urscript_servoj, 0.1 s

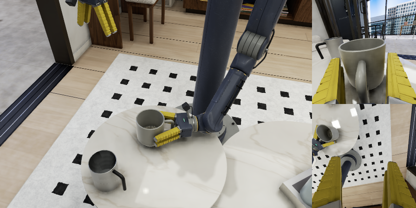R joints 71 35 -84 104 109 -108 91, 558 -161 904, 0 0 -100, 20 -98 0, 110. L joints 5 -2 9 45 140 -65 56, 545 122 588, 82 -58 0, -58 -82 0, 110. Camera 974 606 1325, -50 -53 -68, -74 68 1
servoj([1.2468, 0.6178, -1.4640, 1.8220, 1.9004, -1.8898, 1.5919]) # right
rq_move(0) # right
servoj([0.0888, -0.0290, 0.1603, 0.7861, 2.4429, -1.1349, 0.9778]) # left
rq_move(0) # left

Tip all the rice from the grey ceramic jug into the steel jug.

servoj([0.0921, -0.0303, 0.1597, 0.7830, 2.4405, -1.1320, 0.9765]) # left
